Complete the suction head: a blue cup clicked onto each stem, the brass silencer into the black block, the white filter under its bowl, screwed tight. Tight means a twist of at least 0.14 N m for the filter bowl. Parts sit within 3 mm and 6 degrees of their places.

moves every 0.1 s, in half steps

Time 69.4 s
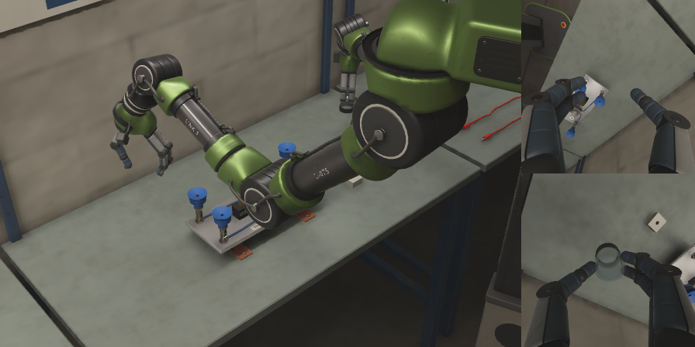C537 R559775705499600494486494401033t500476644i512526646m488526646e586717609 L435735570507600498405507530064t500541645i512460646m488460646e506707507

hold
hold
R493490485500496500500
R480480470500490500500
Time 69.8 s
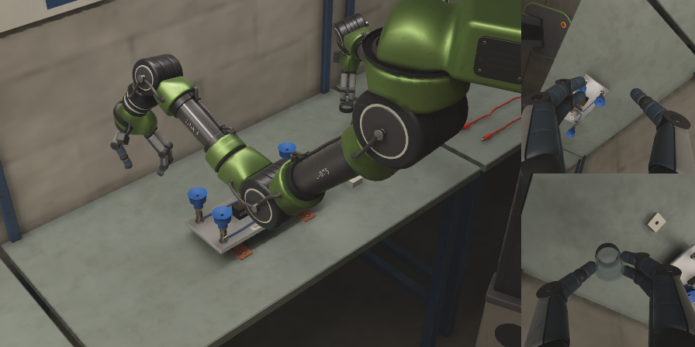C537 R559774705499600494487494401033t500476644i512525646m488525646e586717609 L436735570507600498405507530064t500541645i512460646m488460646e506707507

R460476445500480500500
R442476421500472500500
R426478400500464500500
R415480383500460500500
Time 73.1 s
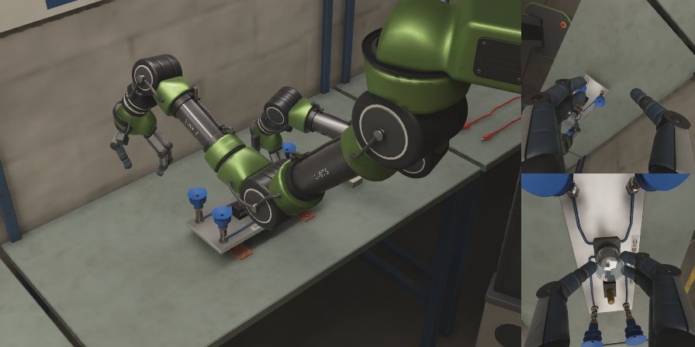C537 R502789632505600495567493426033t500476644i512525646m488525646e583729573 L435735569507600498405507530064t500541645i512460646m488460646e506707507

hold
hold
hold
hold
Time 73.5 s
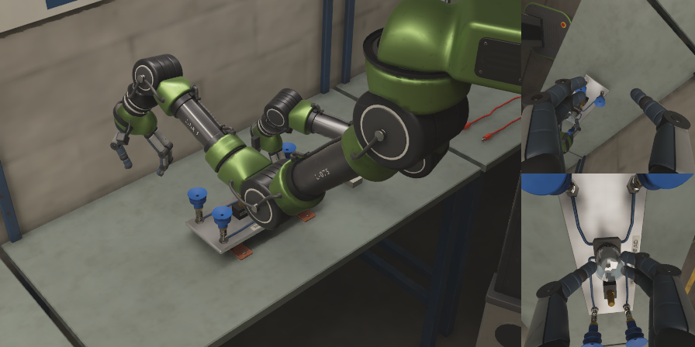C537 R502790632505600495567493426033t500476644i512525646m488525646e583729573 L436735569507600498405507530064t500541645i512460646m488460646e506707507

R502502499500526500500t500522492i500479493m500478492
R502500499500554500500t500520493i500481494m500479493
R503500498500590500500t500519494i500482494m500481493
R503500498500618500500t500518495i500483495m500481494
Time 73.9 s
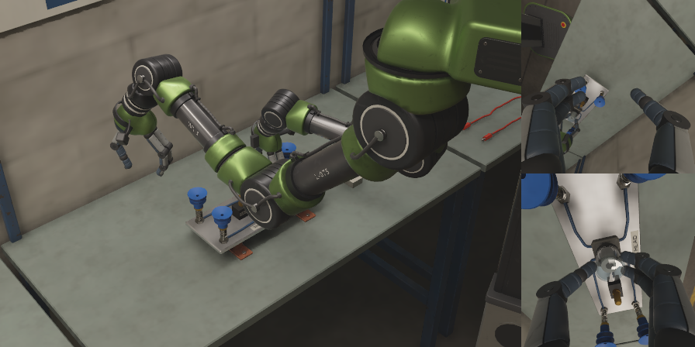C537 R502790632504600494550493414033t500475644i512525646m488525646e582729573 L435735569507600498405507530064t500541645i512460646m488460646e506707507

R503500498500636500500t500518495m500482494
R504500500500644500500t500518495m500483495
R503500498502648499500i500485496
R503500498502648499500
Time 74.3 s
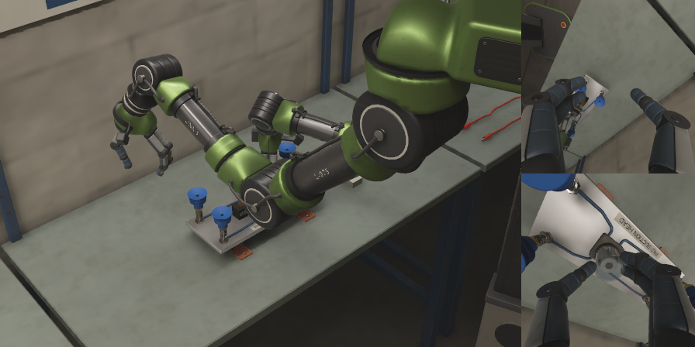C537 R503790632498600492481492402033t500475645i512525646m488525646e576727575 L436735569507600498405507530064t500541645i512460646m488460646e506707507

R503500498502648499500t500517495m500484495
R503500498502646499500
R502500496501632497500
R502500496501610497500t500513497i500489497m500488497
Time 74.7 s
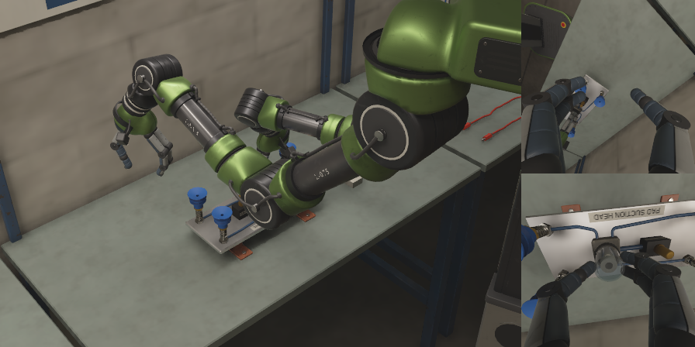C537 R503790632493600496419492442033t500475645i512525646m488525646e567723580 L436735569507600498405507530064t500541645i512460646m488460646e506707507

R503500498499578498500t500504499i500496499m500496499
Rt500499500i500501500m500501500
R503500498498514501500t500498500i500502500m500502500
R502500499498486504500t500497500i500503500m500503500
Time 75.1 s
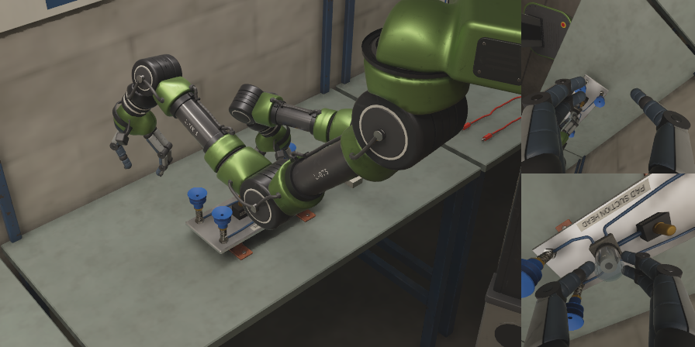C537 R503790631493600499405493471036t500473645i512526646m488526646e564721583 L435735569507600498405507530064t500541645i512460646m488460646e506707507

R503500501495458508500t500496500i500504500m500504500
R503500501492432513500t500492500i500508500m500507500
R503500501488406518500t500494500m500506500
R501500502484388520500
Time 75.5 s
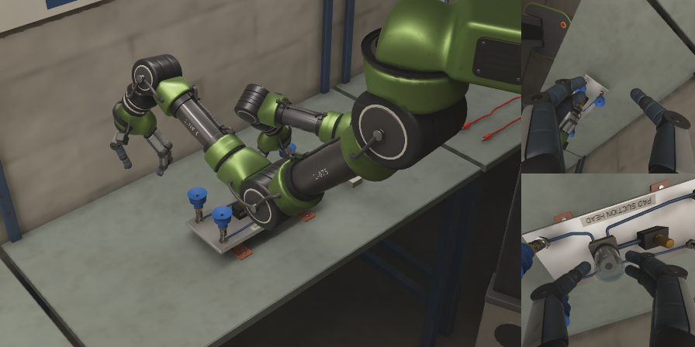C537 R503790632489599492417486446050t500466645i512533646m488533646e568723581 L435735569507600498405507530064t500541645i512460646m488460646e506707507

R502502503481378519500
R500502504478374517500
R499502506477372512500
R496500505475372509500i500500501
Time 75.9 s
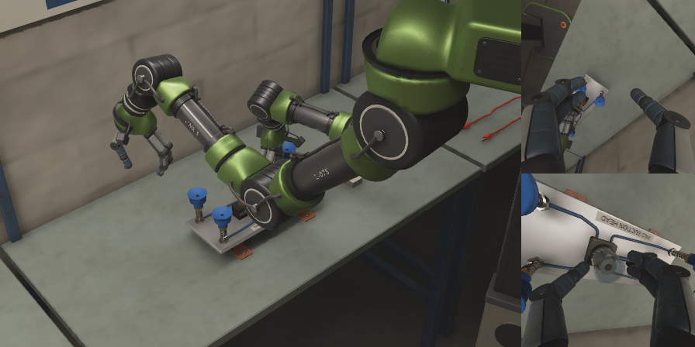C537 R503791632492596472469471410053t500465645i512535646m488534646e573725581 L436735569507600498405507530064t500541645i512460646m488460646e506707507

R495500503482372505500
R496500500488374500500
R496498498496380500500
R496498498498394501500
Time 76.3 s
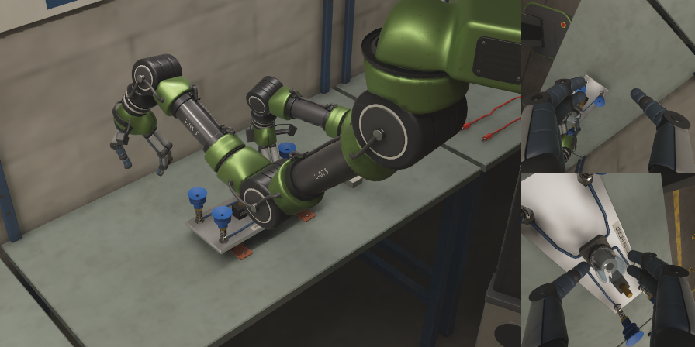C537 R502791632510593464524463410053t500465645i512535647m488534646e570723584 L435735570507600498405507530064t500541645i512460646m488460646e506707507

R498498497501418502500
R499498498501444502500t500504501i500495500m500496501
R499498498501468502500t500511501i500488500m500488501
Rt500512500i500488499m500488500
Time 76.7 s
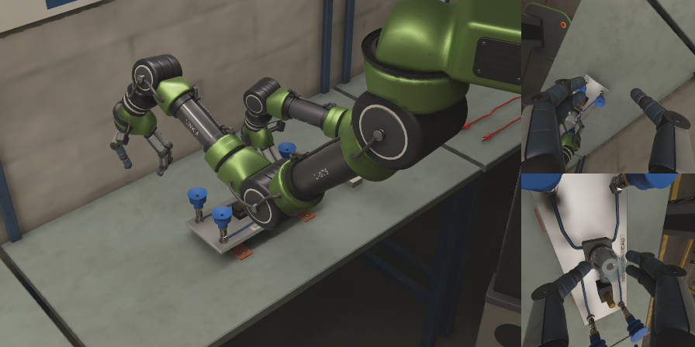C537 R502791632524593471560463429049t500467645i512533647m488532647e569723584 L435735569507600498405507530064t500541645i512460646m488460646e506707507

R502498499t500506499i500495499m500495499
Rt500511496i500491497m500493497
Rt500518493i500485495m500487495
R502498499500504500500
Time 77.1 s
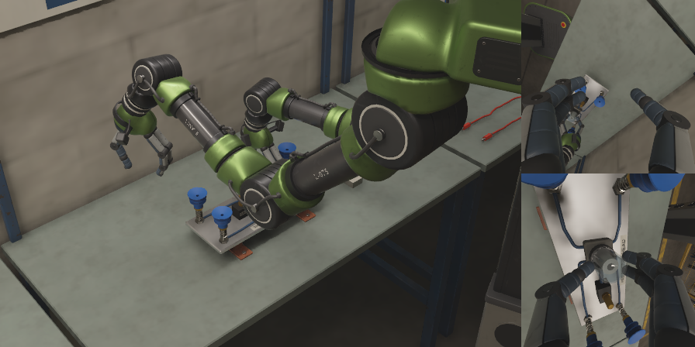C537 R502791632525593473563463432038t500472645i512528646m488527646e569723584 L435735569507600498405507530064t500541645i512460646m488460646e506707507

R503496498499528498500t500519494i500483496m500485496
R504496500499556498500
R507496500499592498500
R509496499500620500500
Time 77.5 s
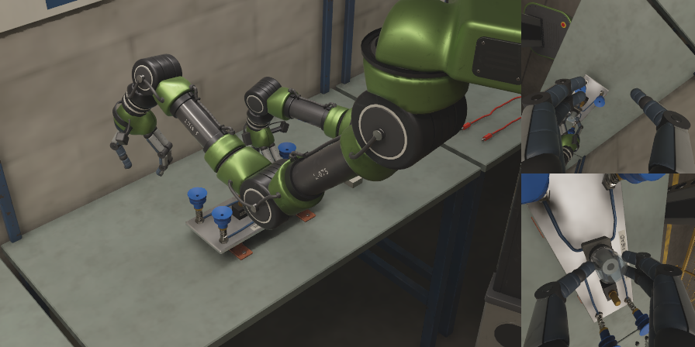C537 R502791632518593467546463419037t500473645i512527647m488526646e570723584 L435735570507600498405507530064t500541645i512460646m488460646e506707507

R511496498500640500500
R511498498500648500500
R511498495499652498500
R510498493499652498500
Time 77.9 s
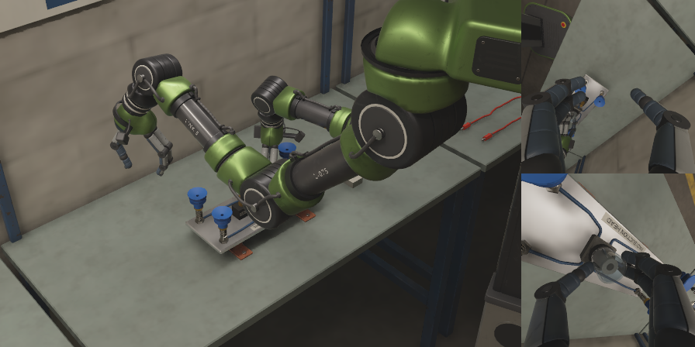C537 R503791632490593464478463410037t500472645i512527647m488526646e573724583 L436735570507600498405507530064t500541645i512460646m488460646e506707507

R509498492499652498500
R508498490499652498500
R507498488497652499500
R504498488498652501500
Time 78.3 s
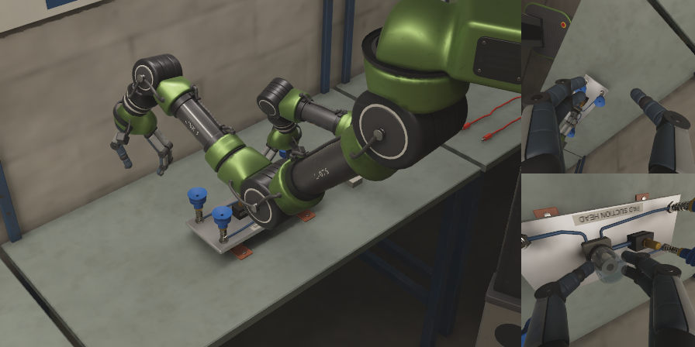C537 R503791632467593482420462454037t500472645i512527647m488526646e576726580 L436735570507600498405507530064t500541645i512460646m488460646e506707507

R502498489498652501500
R501498487498652501500
R499498487498652501500
R497498488498650501500
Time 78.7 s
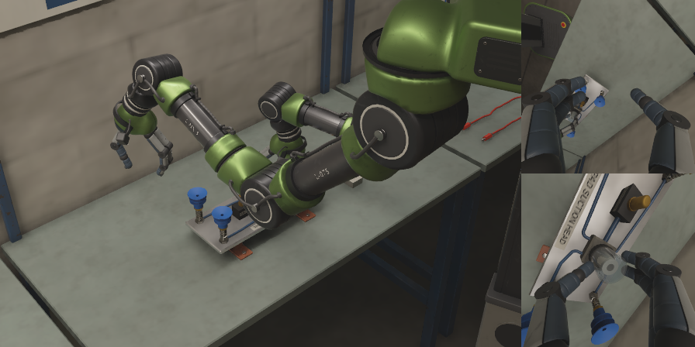C537 R504792631464592512411462526037t500472645i512527647m488526646e578727578 L436735569507600498405507530064t500541645i512460646m488460646e506707507

R495498489498650501500
R493498490497652502500
R493496493499652503500
R491496494499652503500
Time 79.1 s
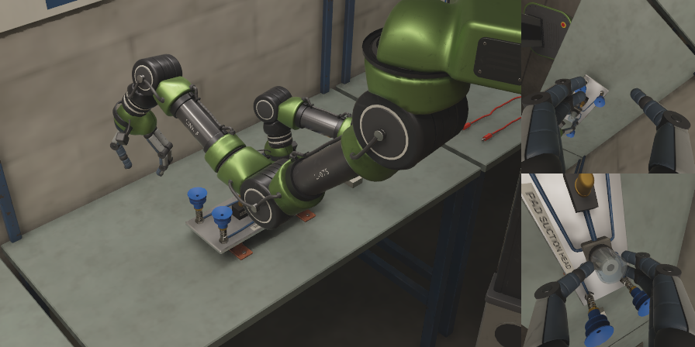C537 R503792631483593534457462582037t500472645i512527647m488526646e577727577 L435735569507600498405507530064t500541645i512460646m488460646e506707507

R491498497499652503500
R492498498499652503500
R491498501499654503500
R491498501501654502500
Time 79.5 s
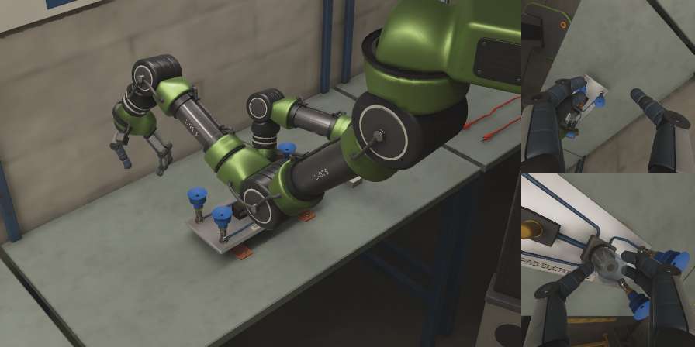C537 R502792630513593535529462588037t500472645i512527647m488526646e573725579 L435735569507600498405507530064t500541645i512460646m488460646e506707507

R492498503501652502500
R493498504501652502500
R497498507501652502500
R497498507503650501500
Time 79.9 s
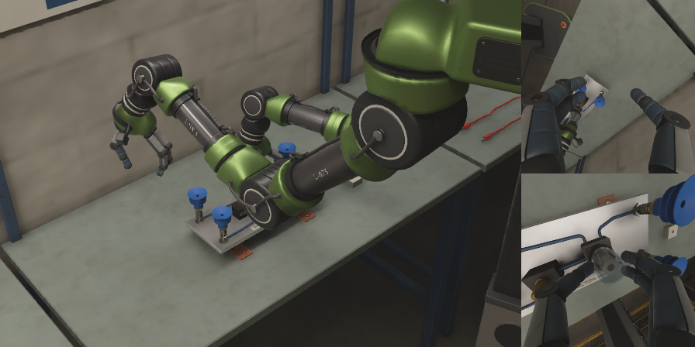C537 R502792631534593515584463539037t500472645i512527647m488526646e570724582 L435735569507600498405507530064t500541645i512460646m488460646e506707507

R499498506503634501500
R500498504503612501500
R501498502503576501500
hold
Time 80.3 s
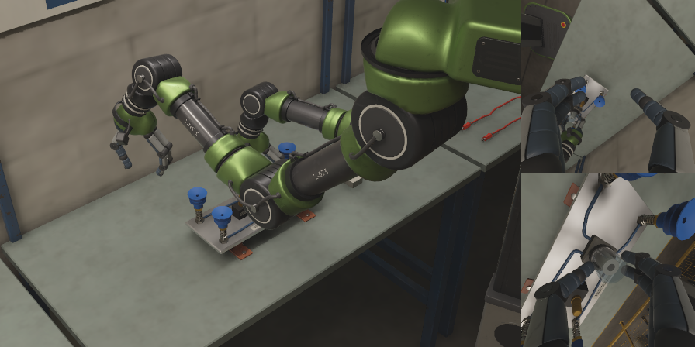C537 R502792631536593492591463481037t500472645i512527647m488526646e569723583 L435735569507600498405507530064t500541645i512460646m488460646e506707507

hold
hold
hold
hold
R502496499500502500500t500514496i500488496m500489497
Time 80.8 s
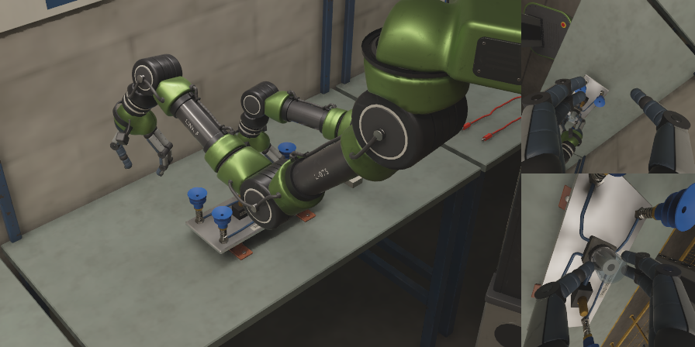C537 R502792631535593490589463474037t500473645i512527647m488526646e569723583 L435735569507600498405507530064t500541645i512460646m488460646e506707507

Rt500505499i500496499m500496499
R502496499500494500500t500499500i500501500m500501500
R501498497499476498500t500498500i500502500m500502500
R501498494499446498500t500497500i500503500m500503500
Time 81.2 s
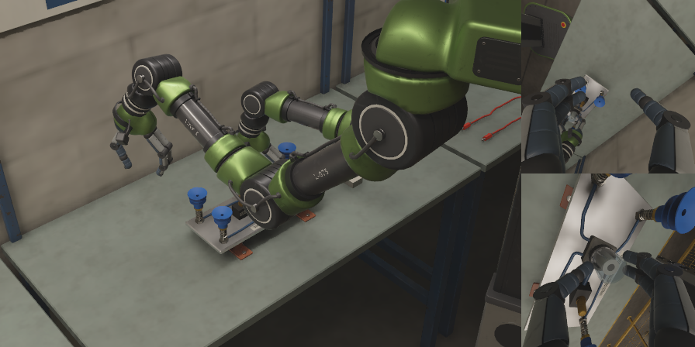C537 R502792631536593492590463479041t500470645i512529647m488528647e569723583 L435735569507600498405507530064t500541645i512460646m488460646e506707507

R500498493499416498500t500496500i500504500m500504500
R501498490500388500500t500494500i500506500m500507500
R502498489500366500500m500505500
R505498490500354500500
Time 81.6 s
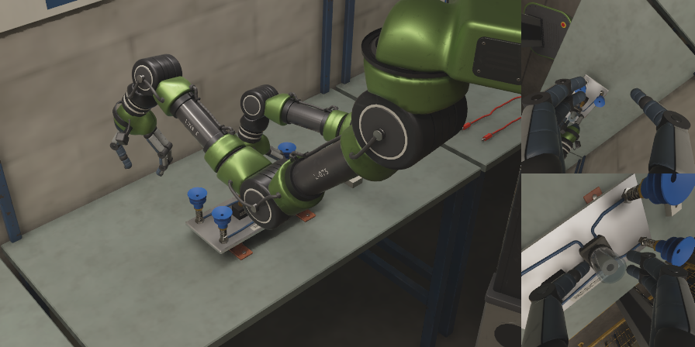C537 R502792631535593513587462532053t500465645i512534647m488534647e570723582 L435735569507600498405507530064t500541645i512460646m488460646e506707507

R503498491500348500500t500499501
R505498492500346500500
R506500491498344501500
R507498493498344501500
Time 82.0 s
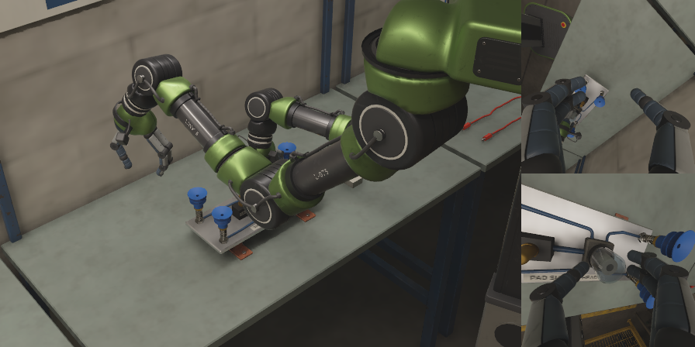C537 R503791631515592535536462585054t500464646i512535647m488535647e573725579 L435735569507600498405507530064t500541645i512460646m488460646e506707507

R508498495498344501500
R508498497500346500500
R508498497499346498500
R509500499499346498500
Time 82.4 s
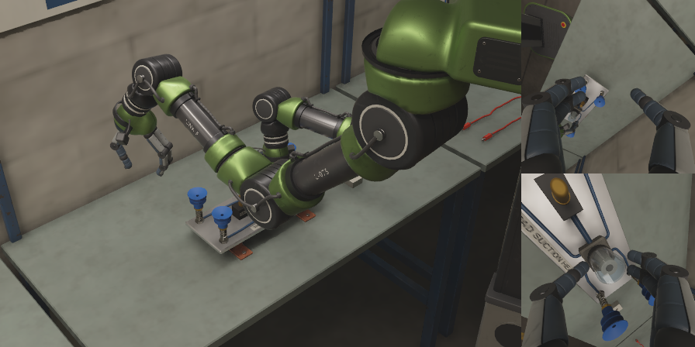C537 R503791631484592535462462584054t500464646i512535647m488535647e577727577 L435735569507600498405507530064t500541645i512460646m488460646e506707507

R508498502499346498500
R508498502499344498500
R507498503501344497500
R505498504502344499500
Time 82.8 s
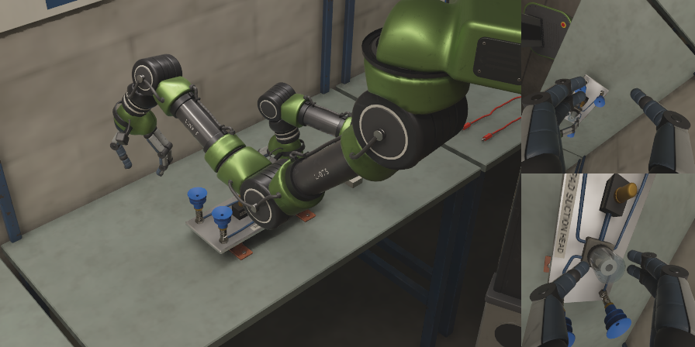C537 R503792631463592512412462529054t500464646i512535647m488535647e578727578 L435735569507600498405507530064t500541645i512460646m488460646e506707507

R503498505502344499500
R503498505502344499500
R502498503501344497500
R500500504501344497500
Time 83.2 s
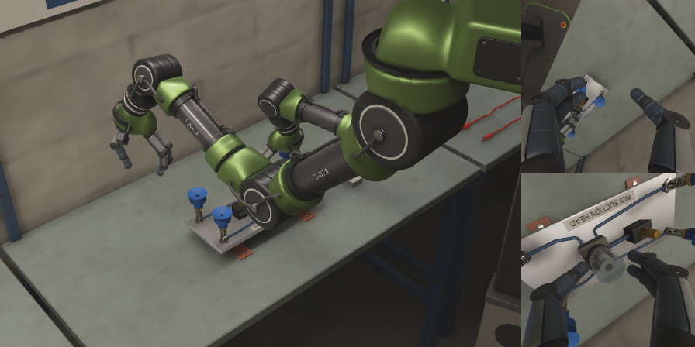C537 R503792632466592481419461455054t500464646i512535647m488535647e576726580 L435735569507600498405507530064t500541645i512460646m488460646e506707507

R498498504502344499500
R498498504503344501500
R497498502503346501500
R496498500503346501500
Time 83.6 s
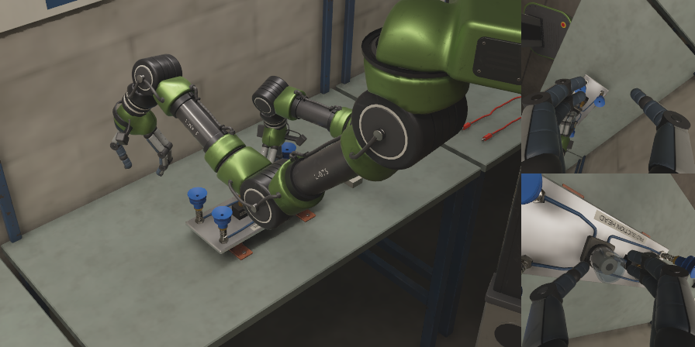C537 R503792632491592463478462410054t500464646i512535647m488535647e573724583 L435735569507600498405507530064t500541645i512460646m488460646e506707507

R494498499503348501500
R494498499503356501500
R494498499503372501500
R496498498503402501500
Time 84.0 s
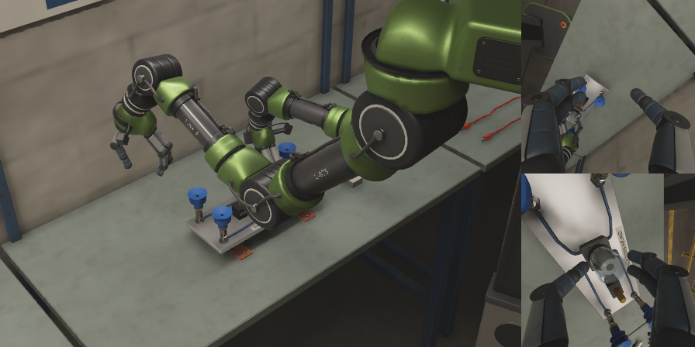C537 R502792632519592467545462419054t500464646i512535647m488535647e569723584 L435735569507600498405507530064t500541645i512460646m488460646e506707507

R499498498501432502500t500504500i500495500m500496500
R499498498501462502500t500512500i500488500m500488500
Rt500512500i500488500m500488500
Rt500506499i500495499m500496500
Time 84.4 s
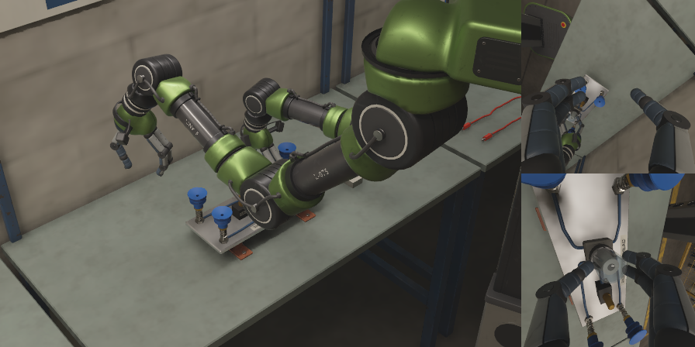C537 R502792632525593472562463431040t500471646i512528648m488527647e569722584 L435735569507600498405507530064t500541645i512460646m488460646e506707507

Rt500511496i500492497m500493498
Rt500518493i500486495m500487496
R502498499500504500500t500518493i500485495
R504496500500526500500t500519494i500483496m500485496
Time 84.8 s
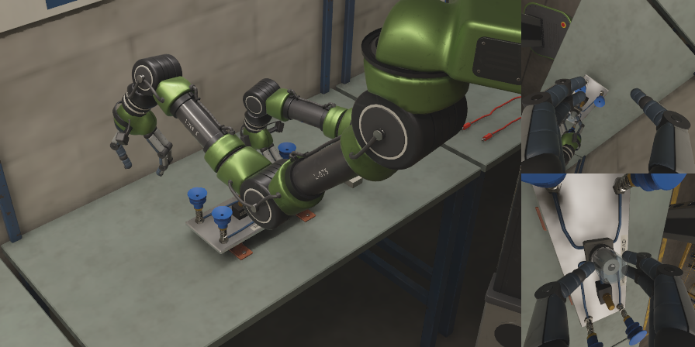C537 R502792632525593472562463431037t500473645i512528646m488527647e569723584 L435735569507600498405507530064t500541645i512460646m488460646e506707507

R504496500500556500500i500483495
R507496500500592500500
R509496499500620500500
R511496498500640500500
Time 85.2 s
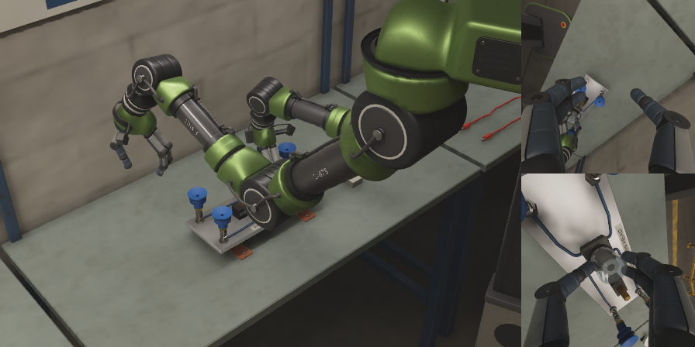C537 R502792632509593464524463410037t500472645i512527646m488526647e570723584 L435735570507600498405507530064t500541645i512460646m488460646e506707507

R511496498499648498500
R511496495499652498500
R510496493499652498500
R509496492499652498500
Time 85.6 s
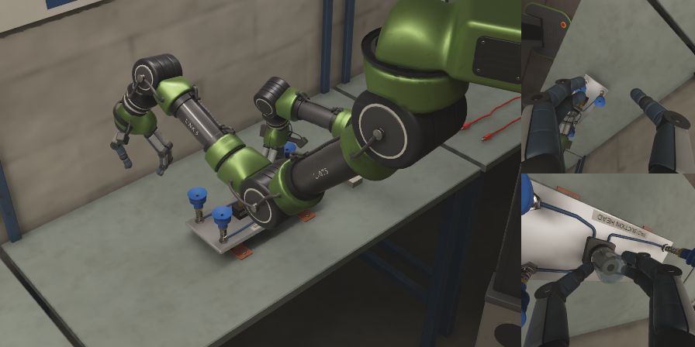C537 R503792632480593468452462420037t500472645i512527646m488526647e574725582 L436735570507600498405507530064t500541645i512460646m488460646e506707507

R508496490499652498500
R507498488497652499500
R504496488498652501500
R504496488498652501500
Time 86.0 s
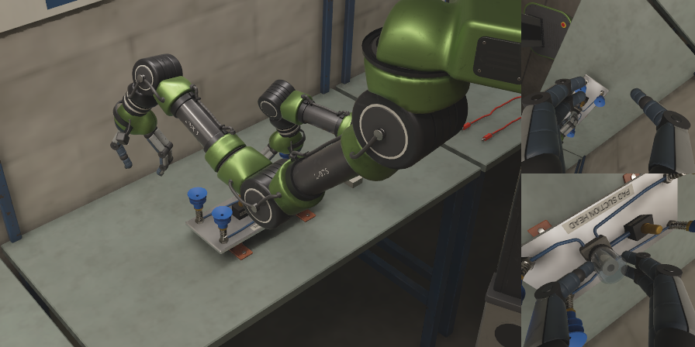C537 R503792632463593493410462480037t500472645i512527646m488526647e577726580 L436735570507600498405507530064t500541645i512460646m488460646e506707507

R501496487498652501500
R499496487498652501500
R497496488498650501500
R495496489498650501500
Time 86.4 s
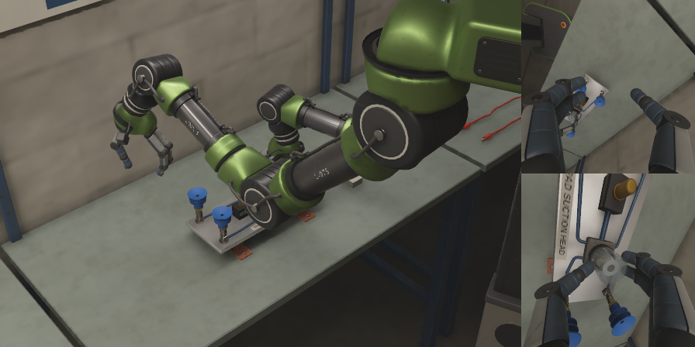C537 R503792631467592519418462543037t500472645i512527646m488526647e578727577 L436735569507600498405507530064t500541645i512460646m488460646e506707507

R493496490497652502500
R493496493499652503500
R491496494499652503500
R491496497499652503500
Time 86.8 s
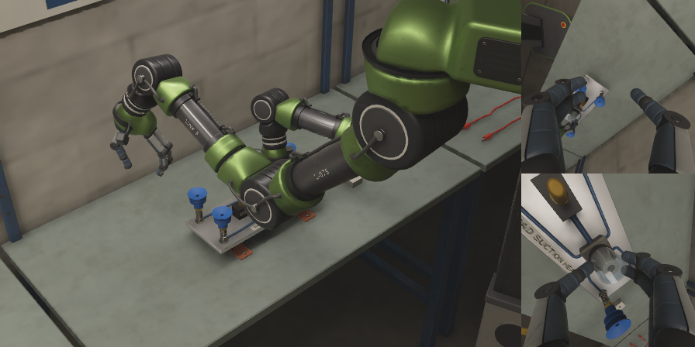C537 R503792630494593537483462591037t500472645i512527646m488526647e576727578 L435735569507600498405507530064t500541645i512460646m488460646e506707507

R491496497499654503500
R490496499499654503500
R491496501501652502500
R492498503502652503500
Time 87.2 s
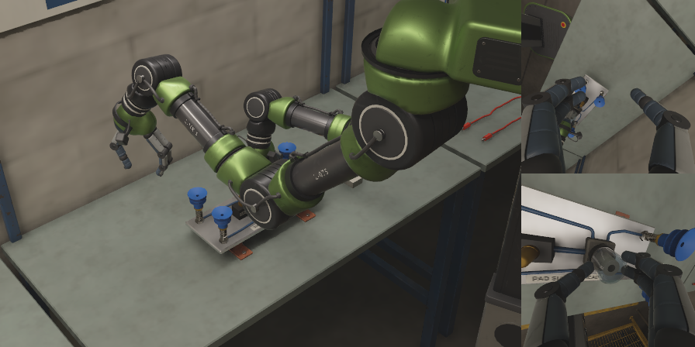C537 R502792631523593530554462575037t500472645i512527646m488526647e572725580 L435735569507600498405507530064t500541645i512460646m488460646e506707507

R493496504502652503500
R496496505501652502500
R497496507501650502500
R499498506503634501500
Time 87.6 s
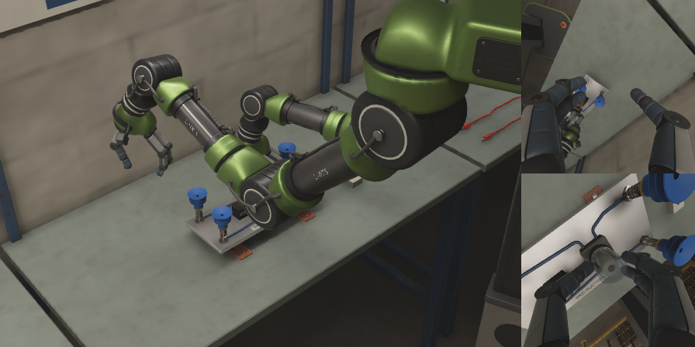C537 R502792631537593504592463513037t500472645i512527646m488526647e569723582 L435735569507600498405507530064t500541645i512460646m488460646e506707507

R500498504503612501500
R501496502502574499500i500484496m500485495
R501496502502542499500
hold
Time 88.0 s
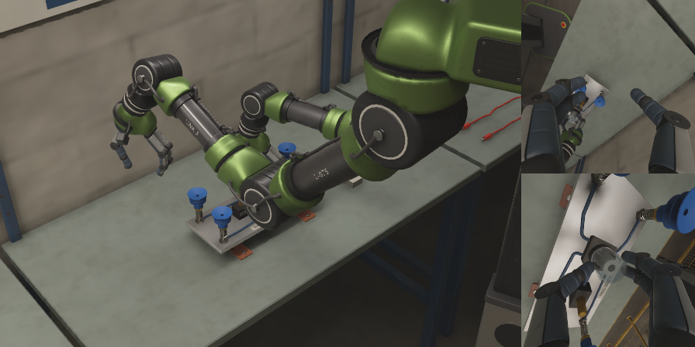C537 R502792631536593490590463475037t500472645i512527647m488526647e569723583 L436735569507600498405507530064t500541645i512460646m488460646e506707507

hold
hold
hold
R502496499500502500500t500514496i500488497m500489496
Rt500505499i500496499m500496499
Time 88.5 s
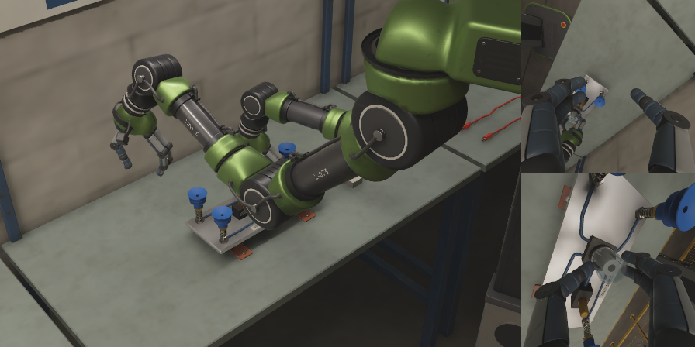C537 R502792631535593490589463473037t500472645i512527647m488526646e569723583 L435735569507600498405507530064t500541645i512460646m488460646e506707507

R501496497500492500500t500499500i500501500m500501500
R501498497499476498500t500498500i500502500m500502500
R501498494499446498500t500497500i500503500m500503500
R500498493499416498500t500496500i500504500m500504500
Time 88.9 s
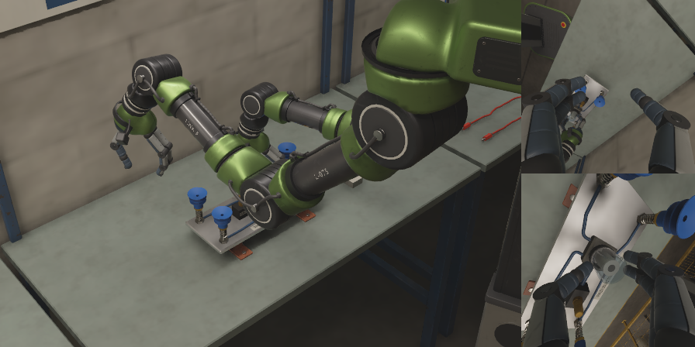C537 R502792631537593495592463487043t500469645i512530647m488529647e569723583 L435735569507600498405507530064t500541645i512460646m488460646e506707507

R501498490500386500500t500494500i500506500m500507500
R502498489500366500500m500505500
R504498488500354500500i500503500
R505498490500348500500
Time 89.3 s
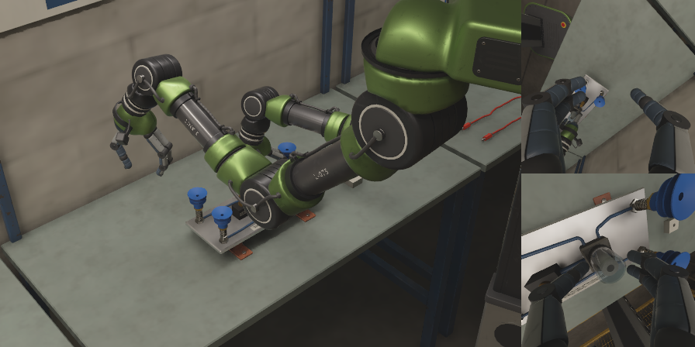C537 R502792631532592520579462549053t500464645i512535647m488534647e570724581 L435735569507600498405507530064t500541645i512460646m488460646e506707507

R506498491500346500500
R507500493498344501500
R506498494498344501500
R508500495497344499500
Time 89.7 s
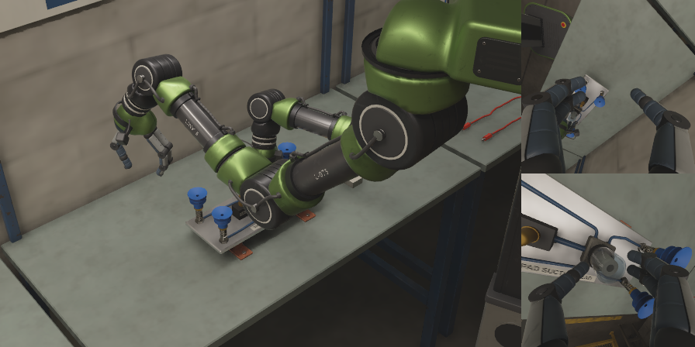C537 R503792631511592537527462588054t500464645i512535647m488535647e574726578 L435735569507600498405507530064t500541645i512460646m488460646e506707507

R508498497500346500500
R508498497499346498500
R509498499499346498500
R507498500499346498500
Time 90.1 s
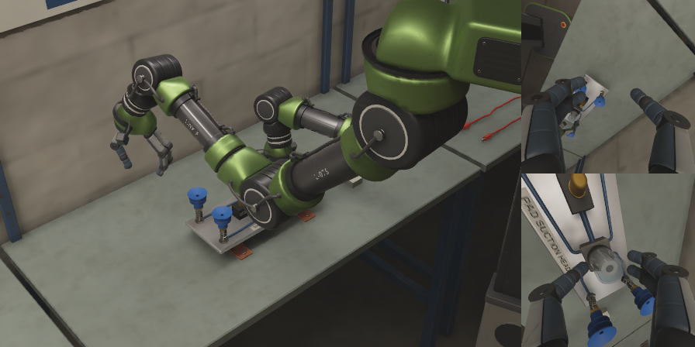C537 R503792631477592531445462575054t500464645i512535647m488535647e577727577 L435735569507600498405507530064t500541645i512460646m488460646e506707507

R508500502499344498500
R507498503499344498500
R505498504502344499500
R505498504502344499500
